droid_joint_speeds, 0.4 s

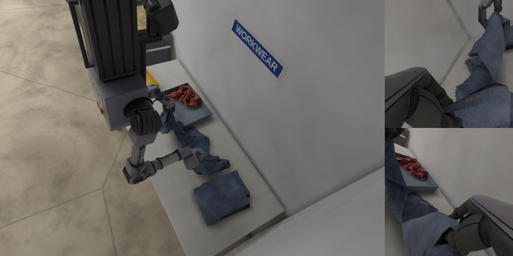R joints -19 7 108 35 -50 -41, 378 -225 1044, 15 10 -98, 84 52 18, 0, tips 23 61 116, 24 82 129, 5 47 126, -13 68 122, -33 69 110. L joints -16 -4 111 32 -62 -51, 381 154 1064, 13 -12 -98, -73 66 -18, 2, tips 14 -32 124, 21 -49 125, 5 -49 127, -11 -45 121, -28 -48 109. Torso joints 793. Base. Camera -182 -748 2415, 39 43 -81, 86 -48 16

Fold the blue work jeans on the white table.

[-0.01, 0.00, 0.01, 0.00, 0.00, 0.00, 1.00, 0.000, 0.000, 0.000, 0.000, 0.000, 0.000, 0.000, 0.000, 0.000, 0.000, 0.000, 0.000, 0.000, 0.000, 0.000, -0.02, 0.00, 0.01, 0.00, 0.00, 0.00, 1.00, 0.000, 0.000, 0.000, 0.000, 0.000, 0.000, 0.000, 0.000, 0.000, 0.000, 0.000, 0.000, 0.000, 0.000, 0.000, 0.000, -0.020, 0.000, 0.000]
